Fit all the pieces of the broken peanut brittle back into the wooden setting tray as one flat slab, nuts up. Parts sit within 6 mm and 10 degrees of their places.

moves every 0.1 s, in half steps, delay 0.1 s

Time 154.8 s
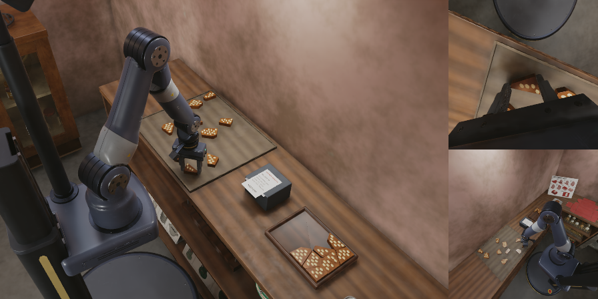C544 R468777509500600500403500526052e448640486

R499490499
R499478499
R499470496
R499462496500496500500
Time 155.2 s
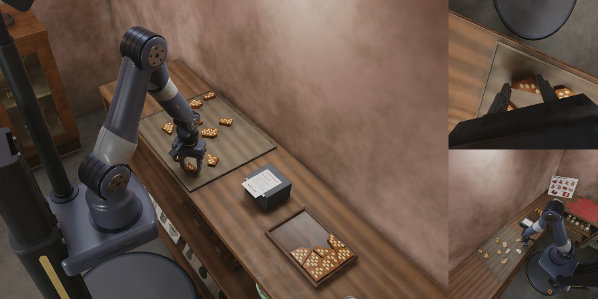C544 R467774509500600500403500526052e447638484

R503458495500492500500
R509456492500484500500
R516458488500476500500
R524462481500472500500
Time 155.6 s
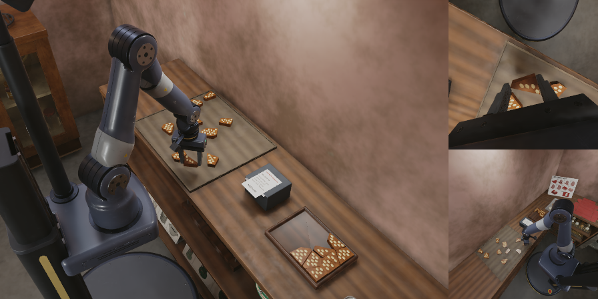C544 R469765507500600500401500516052e442633477

R531464478499468501500
R534470475499466501500
R537476472500466500500
R538480471500464500500
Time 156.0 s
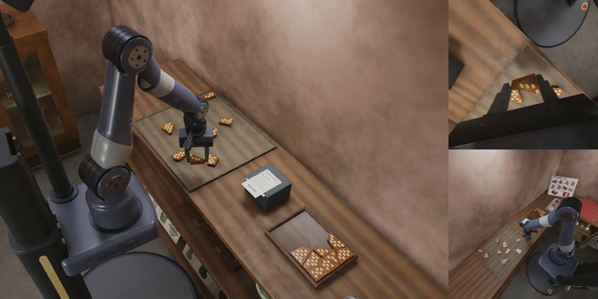C544 R476758502499600499400499491052e440630470

R538484471500464500500
R540488470500464500500
R540490470499464499500
R538494471499464499500
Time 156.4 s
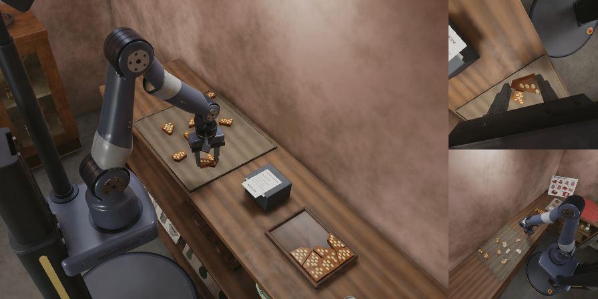C544 R484755496499600500407499464052e442630466

R535496474500464500500
R535498474500464500500
R533498473500464500500
R533496473500464500500
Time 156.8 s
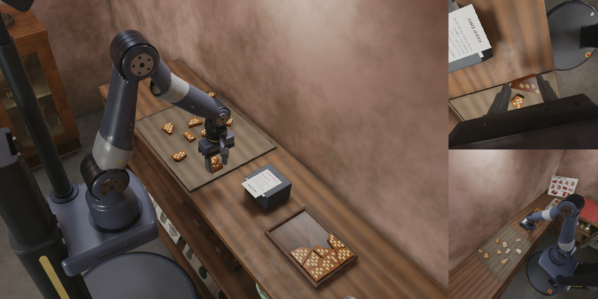C544 R492754490500600499420499440052e445630464

R534494472500464500500
R536496471500464500500
R537496472500464500500
R535498474499464499500
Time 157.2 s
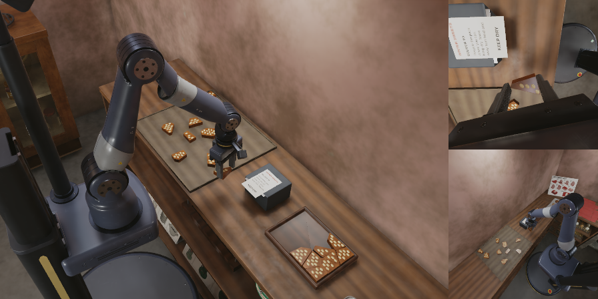C544 R500753484499600500440499420052e448631462

R534500475499464499500
R534500475500464500500
R535498474500464500500
R533500473500464500500
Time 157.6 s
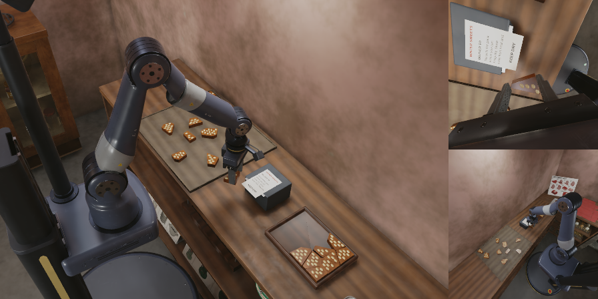C544 R508753479500600500464499407052e453633460

R532500476500464500500
R532500476500464500500
R532502476500464500500
R534500475500464500500
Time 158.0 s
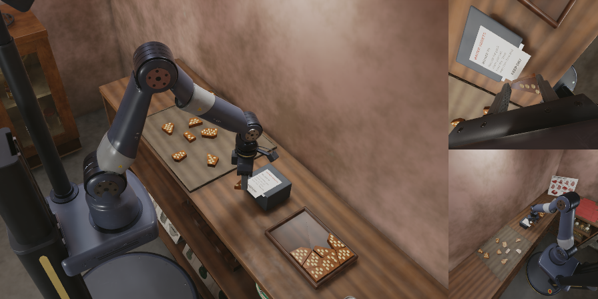C544 R516753473499600500492500400052e457635458

R534498475499464499500
R531496475499464499500
R530496473500464500500
R531500472500466500500
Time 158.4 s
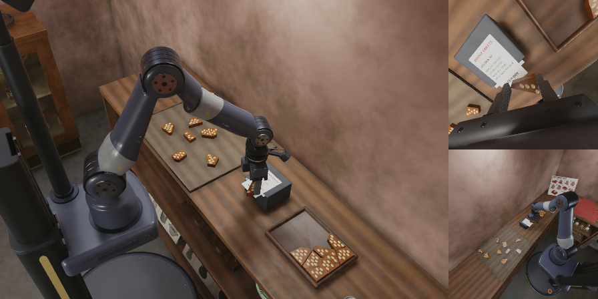C544 R523753468500600499520499402052e461637456

R531502472500464500500
R531500475500464500500
R531498478500464500500
R532500476500464500500
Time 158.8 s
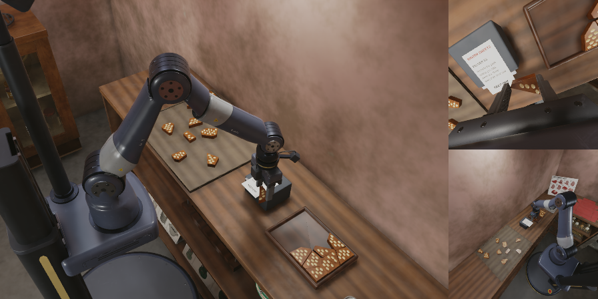C544 R530753462500600499546500411052e466640454

R532502476500464500500
R534500472499464499500
R536498471499464499500
R537498472500464500500
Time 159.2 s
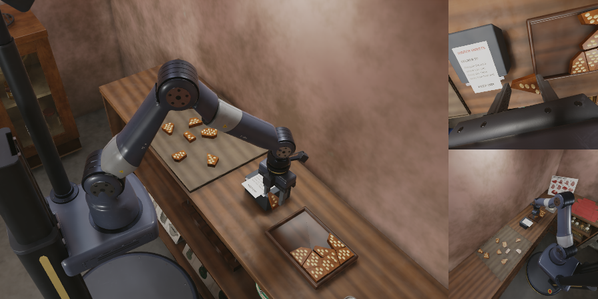C544 R538754457500600499568499427052e471643452

R537498472500464500500
R535498474500464500500
R535498474500464500500
R535498474500464500500
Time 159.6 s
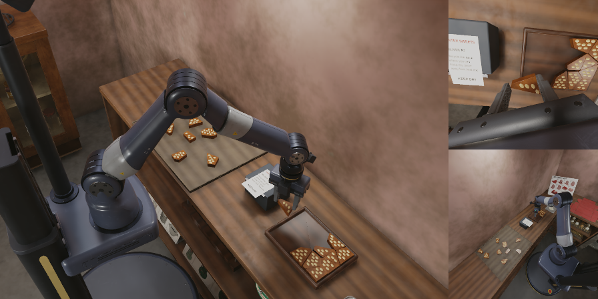C544 R546753451500600499586500449052e476647449

R537500472499464499500
R540502472500464497500
R540502472501464499500
R538504471500466500500
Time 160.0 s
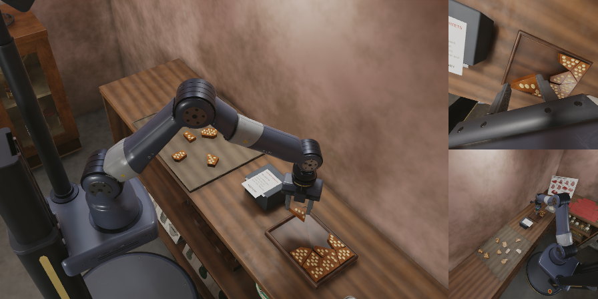C544 R555754445500600500597500475052e481652446

R539506468500466500500
R537510467500464500500
R537512467499464499500
R534516472499468499500
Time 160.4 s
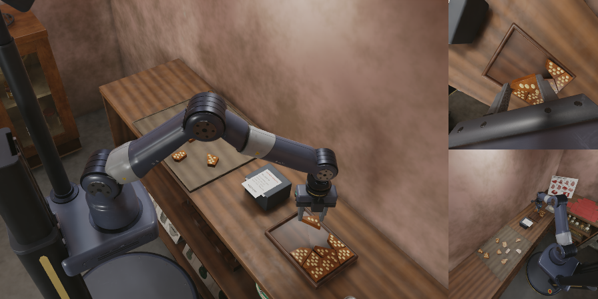C544 R564756438500600500600500502052e487659443

R531520478500472500500
R526524482500476500500
R519526485500478500500
R512526489499482499500
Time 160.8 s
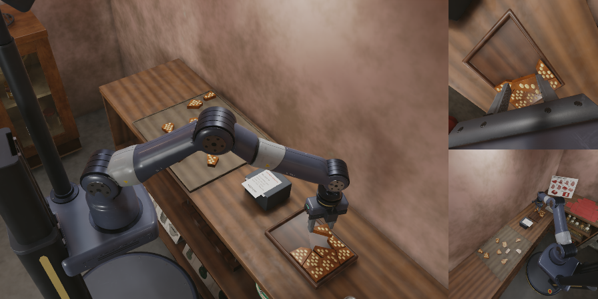C544 R571761433500600499597501523052e493668440

R506526495500488497500
R501524499501494499500
R499522501500498500500
R497520500
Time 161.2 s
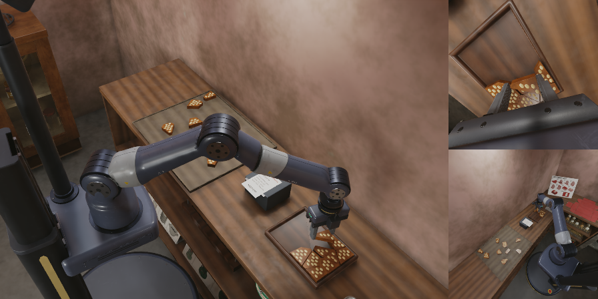C544 R572767432500600500595500531052e495673439

R497514500
R497508500
R497506500
R499504501
